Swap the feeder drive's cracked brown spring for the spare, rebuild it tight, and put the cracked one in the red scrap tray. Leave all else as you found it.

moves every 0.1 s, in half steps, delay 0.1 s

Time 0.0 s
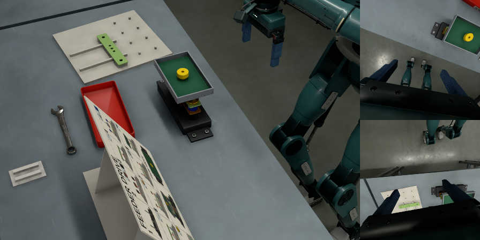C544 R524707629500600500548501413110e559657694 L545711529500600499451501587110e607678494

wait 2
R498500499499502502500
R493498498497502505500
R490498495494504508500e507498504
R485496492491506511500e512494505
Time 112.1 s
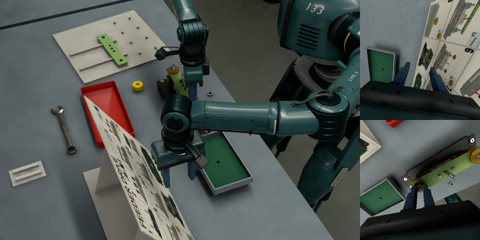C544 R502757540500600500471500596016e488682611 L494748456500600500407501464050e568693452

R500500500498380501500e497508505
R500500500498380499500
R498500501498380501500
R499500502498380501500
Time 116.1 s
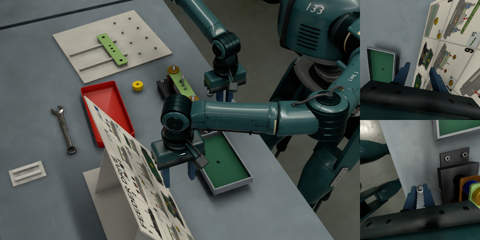C544 R525777549500600500407500463016e486695607 L493748456500600500407500464050e568693452

R500530500
R500514500
hold
hold
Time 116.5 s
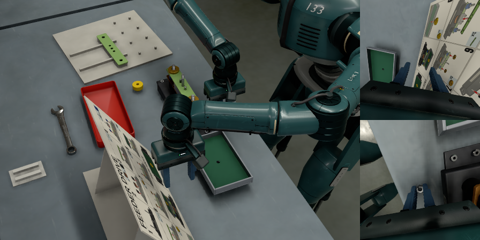C544 R525783549500600500407500463016e486698606 L494748456500600500407500464050e568693452

R500504500500500500514
hold
hold
hold
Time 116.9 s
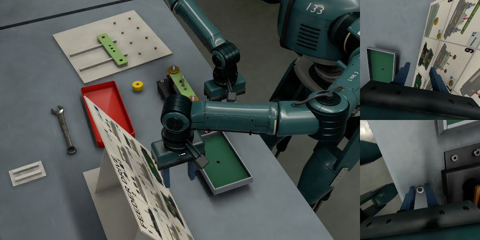C544 R526783549500600500407500463030e486698606 L494748456500600500407500464050e568693452

R500498500
R500480500
R500456500500500500516
R498428499
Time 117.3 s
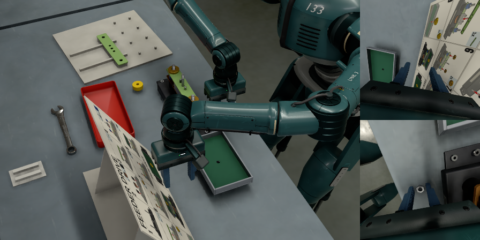C544 R525780549500600500407500463030e486696607 L493748456500600500407501464050e568693452

R496406499e505442517
R488396495e507436523
R476400490e509446522
R452420481e507462523
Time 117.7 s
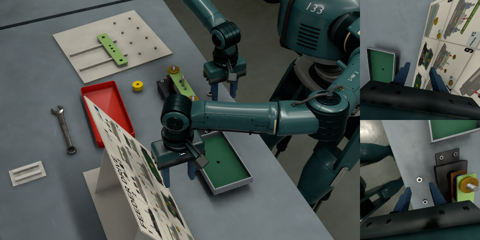C544 R524761549500600499407499463046e488684612 L494748456500600500407500464050e568693452

R434444474e505478515
R424472471
R424494471
R439508477
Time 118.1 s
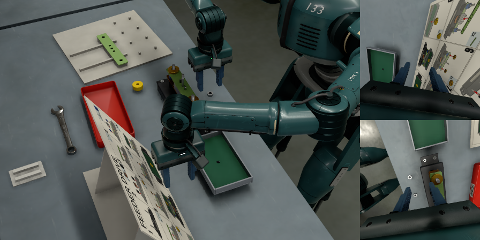C544 R510751543500600500407500464046e488682614 L494748456500600500407500464050e568693452

R457514484
R477526492
R493540496
R499540498500500500500
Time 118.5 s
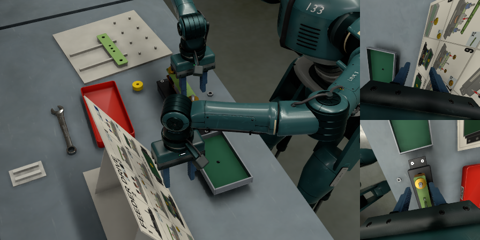C544 R502755540500600500407500463046e487685612 L494748456500600500407500464050e568693452

R500528500
R500514500
hold
hold
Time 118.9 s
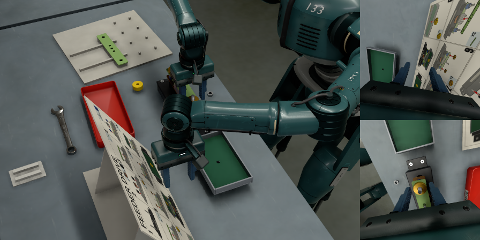C544 R502760540500600500407500463046e487687612 L494748456500600500407500464050e568693452

R500500500500500500460
R500500500500500500460
R500500500500500500460
R500500500500500500466
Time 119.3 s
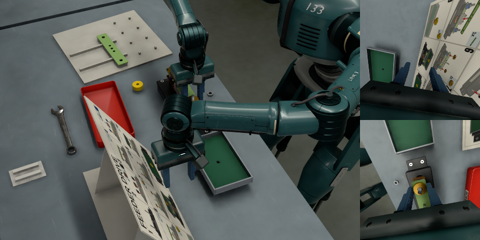C544 R502760540500600500407500463033e487687612 L494748456500600500407500464050e568693452

hold
hold
R500480500
R500460500
R493450496
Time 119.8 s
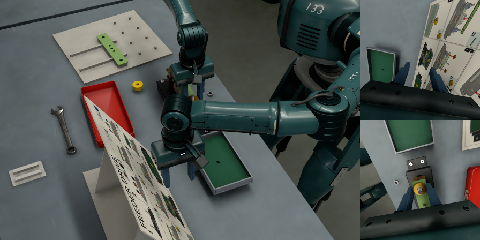C544 R502757540500600500407500463033e487686612 L493748456500600500407501464050e568693452

R481456487
R455470468e505486475
R433484451
R422506442
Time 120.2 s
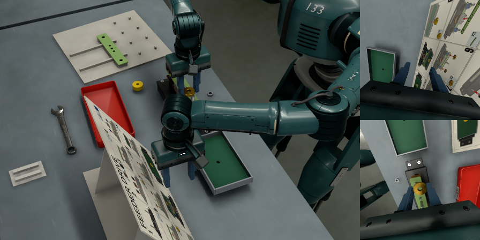C544 R496749536500600500407500463033e488683608 L494748456500600500407500464050e568693452

R425528445
R445558462
R468584478
R489602491
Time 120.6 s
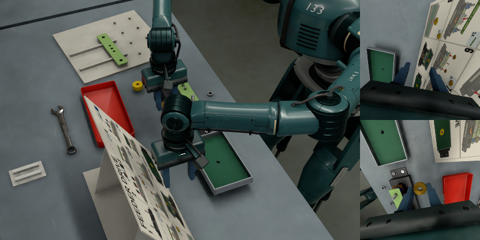C544 R483757526500600501407501463033e488691599 L493748456500600500407500464050e568693452

R498604499
R501590502
R501572502
R500552500
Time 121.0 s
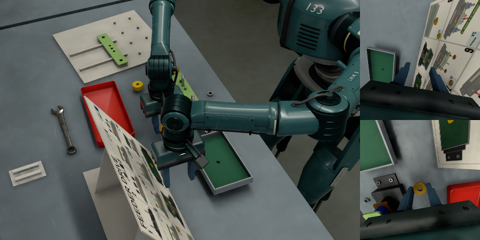C544 R482777525500600500407500463033e488701597 L493748456500600500407500464050e568693452

R502534499
R500516500
hold
hold
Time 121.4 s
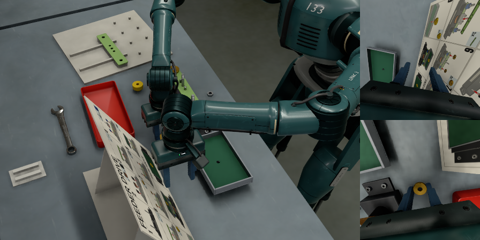C544 R482782525500600500407500463033e489703596 L494748456500600500407500464050e568693452

R500508500500500500514
R500508500500500500513
hold
hold
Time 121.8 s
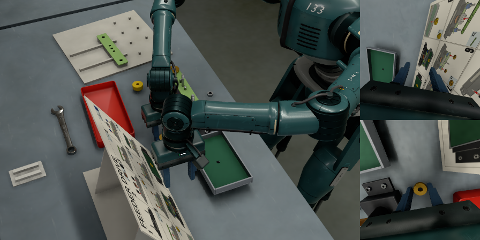C544 R482783525500600500407500463045e489704596 L494748456500600500407500464050e568693452

R498500499
R498482499
R498456499
R498420501e498450513
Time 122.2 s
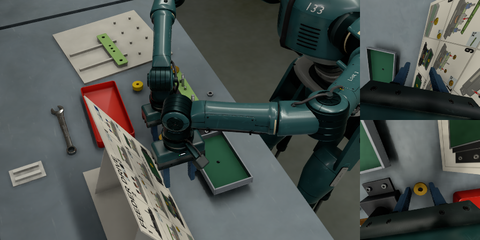C544 R482780525500600500407500463046e488701597 L493748456500600500407501464050e568693452

R501400504
R502390512
R504392526
R506412548
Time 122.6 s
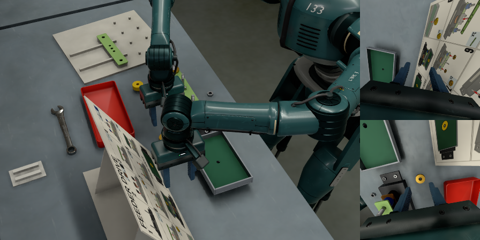C544 R482759527500600500407500463046e488689602 L494748456500600500407501464050e568693452

R509436572
R512466595
R515488606
R517500612e508494610
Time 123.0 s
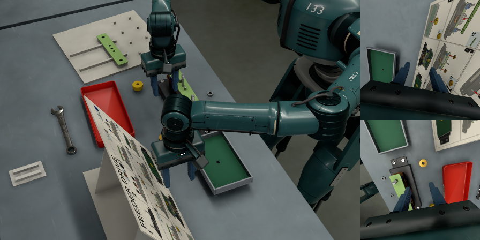C544 R484748543499600500407499463046e487684621 L493748456500600500407501464050e568693452

R515502612e517496610
R513502607
R514506596
R512514574
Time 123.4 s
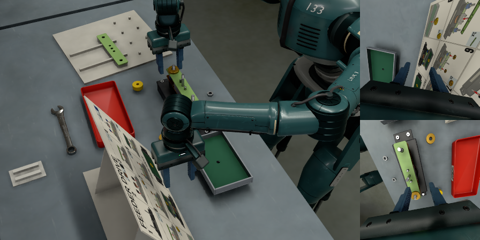C544 R487748566500600499407499463046e492684643 L494748456500600500407501464050e568693452

R507524552
R504540526
R500550508
R500546500
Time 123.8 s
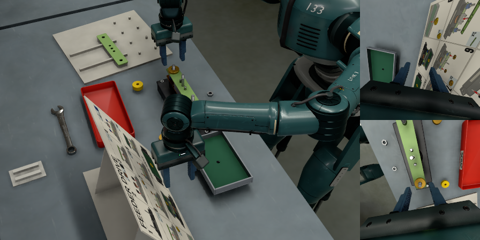C544 R489754575500600500407500463046e493689649 L494748456500600500407500464050e568693452

R500532500
R500516500
hold
hold
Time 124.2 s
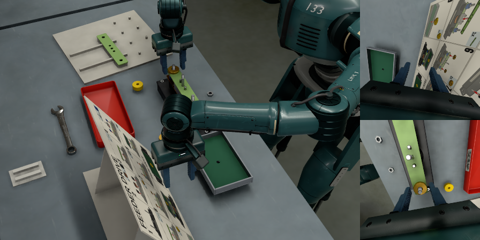C544 R489760575500600500407500463046e493690649 L494748456500600500407500464050e568693452

R500500500500500500460
R500500500500500500460
R500500500500500500460
hold
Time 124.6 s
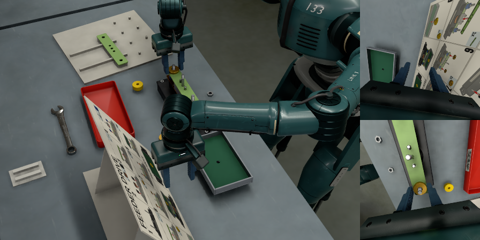C544 R489760575500600500407500463033e493690649 L494748456500600500407500464050e568693452

hold
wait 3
R500480500
R501460502e506478505
R502450508
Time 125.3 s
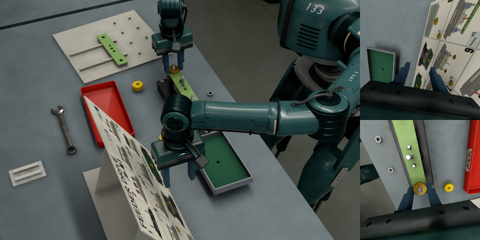C544 R489757575500600500407500463033e493688649 L493748456500600500407501464050e568693452

R508456519
R520468546
R533482574
R540492592
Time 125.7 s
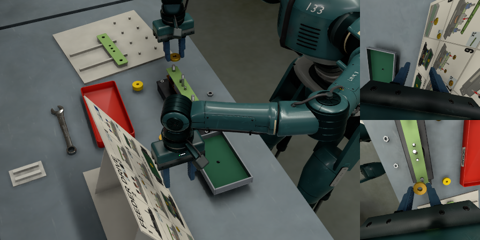C544 R492749582500600500407500463033e499688659 L493748456500600500407501464050e568693452

R542500598
R539514593
R536532583
R524562558
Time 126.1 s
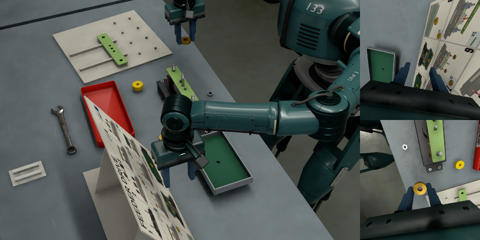C544 R500751601500600499407500463033e515696678 L494748456500600500407501464050e568693452

R513584529
R505598511
R501598504
R501586502
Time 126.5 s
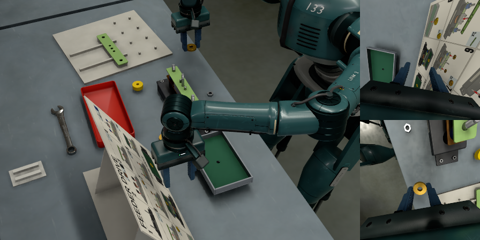C544 R503769607501600500407501463033e516700679 L493748456500600500407501464050e568693452

R500568500e479506487
R500548500e484502488
R499530498
R500514500
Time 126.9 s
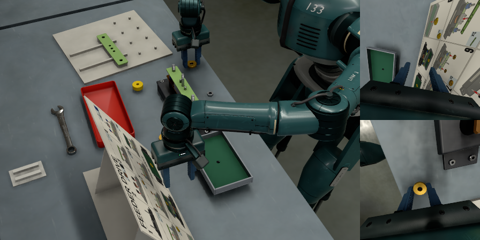C544 R502782607500600500407501463033e513701677 L493748456500600500407500464050e568693452

hold
hold
R500504500500500500514
R500504500500500500513
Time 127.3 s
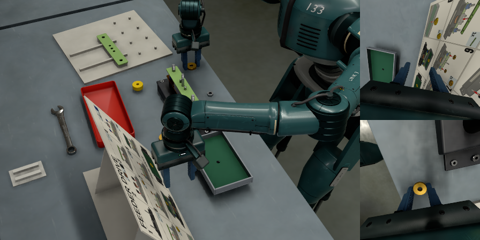C544 R503783607500600500407500463034e513701677 L494748456500600500407500464050e568693452

hold
hold
R500500500 L499498502
R499486498 L500486515
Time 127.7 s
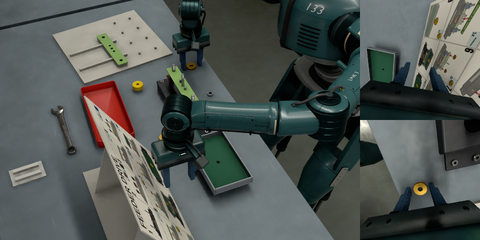C544 R503783608500600500407500463046e513701677 L494748456500600500407500464050e568693452

R498468499 L500474534
R500456500 L501476565
R501456502 L503486591
R500464500 L503492608
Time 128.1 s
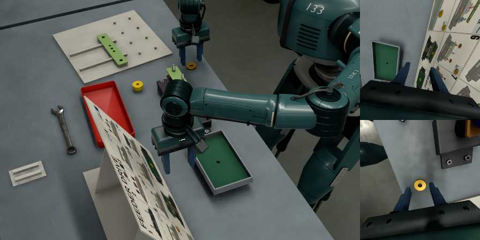C544 R503775607500600500407500463046e516700679 L494744469500600500407500464050e567690453

R500476500 L503496612e475488522
L503500612e471486528
L503502612
R500500500 L503500612
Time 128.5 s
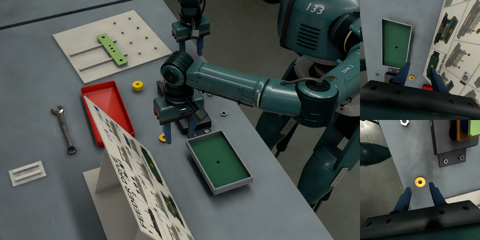C544 R503772607500600500407500463046e516700679 L494744492500600500407500464050e561688459

L503500612
L503500612
L503500612
L503500612
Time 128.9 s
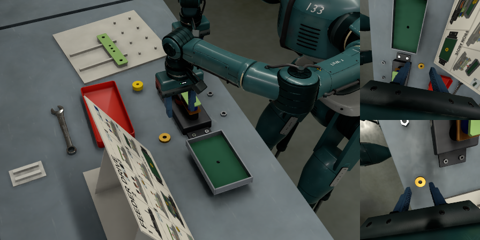C544 R503772607500600500407500463046e516700679 L494744516500600500407500464050e552687469

L502500610502498499500
L503498612
L503500612
L501500608
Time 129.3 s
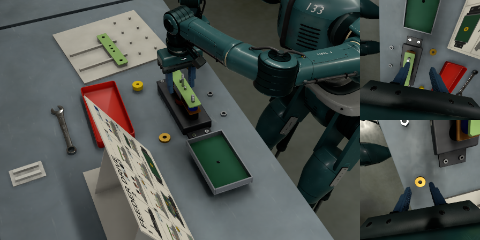C544 R503772607500600500407500463046e516700679 L494743539500600500407500463050e544687483

L502502604
L502506589
L500514569500500500500
L500520540
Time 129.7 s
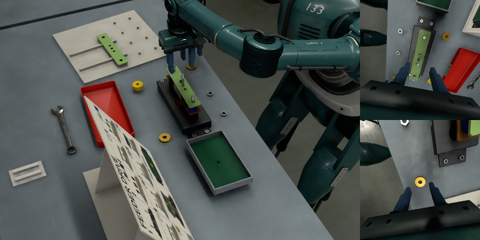C544 R503772607500600500407500463046e516700679 L494745558500600500407500463050e539687498

L501520516
L501514504
hold
hold
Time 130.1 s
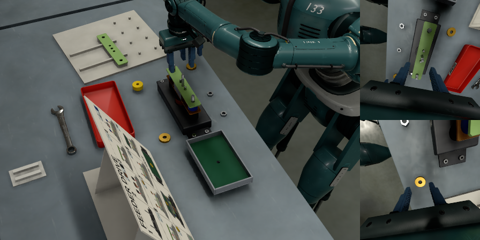C544 R503772607500600500407500463046e516700679 L495748561500600500407500463050e538689500

hold
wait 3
L496514499
L494530500
L494548502
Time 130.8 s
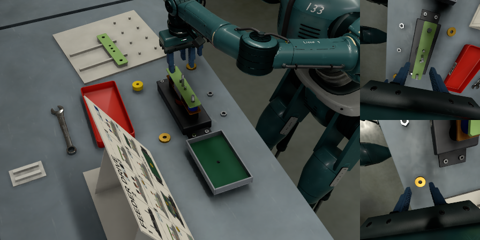C544 R503772607500600500407500463046e516700679 L494750560500600500407500463050e538691500

L496556501
L498554501
L500546500
L500532500
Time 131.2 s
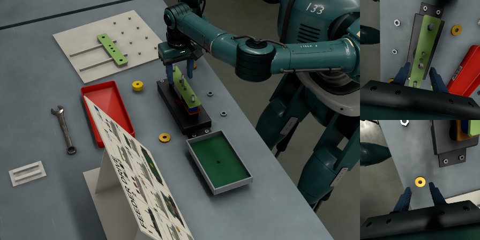C544 R503772607500600500407500463046e516700679 L493761560500600500407500463050e537696501

L502522499
L500510500
hold
hold
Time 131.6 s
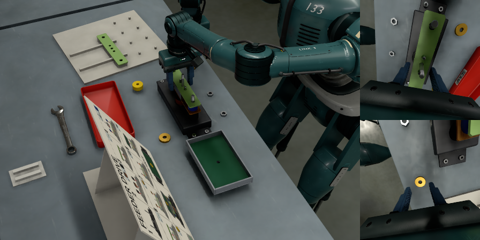C544 R503772607500600500407500463046e516700679 L493765560500600500407500463050e537698501

L500500500500500500460
L500500500500500500460
L500500500500500500460
L500500500500500500460
L498500501500500500490
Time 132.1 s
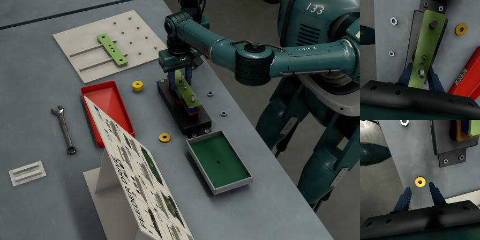C544 R503772607500600500407500463046e516700679 L494765561500600500407500463036e537698501

L500500500500500500490
L500500500501500502490
hold
L498500501500500500500
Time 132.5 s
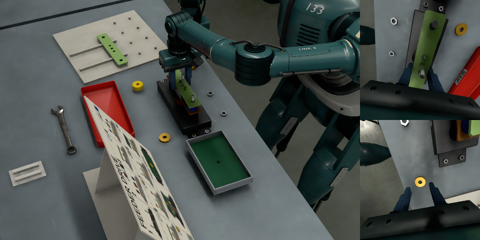C544 R503772607500600500407500463046e516700679 L494765561500600500407500464036e537698501

hold
hold
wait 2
L500480500
L500458500
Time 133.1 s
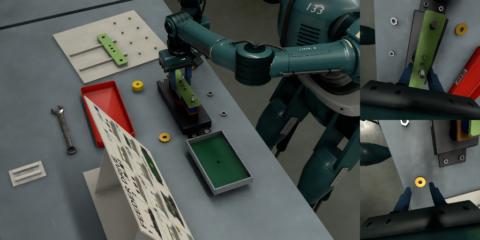C544 R503772607500600500407500463046e516700679 L494764561500600500407500464036e537697501

L499440498
L499434496
L498436488
R500496500 L500448473
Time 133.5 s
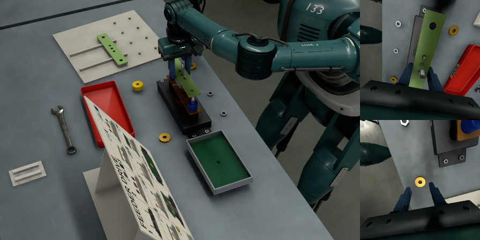C544 R503772607500600500407500463046e516700679 L493751560500600500407500463036e538691500

R499480498 L501466441
R499458496 L501480414
R497434490 L500490396e528490420
R492418480500500500496 L501496391e531492424
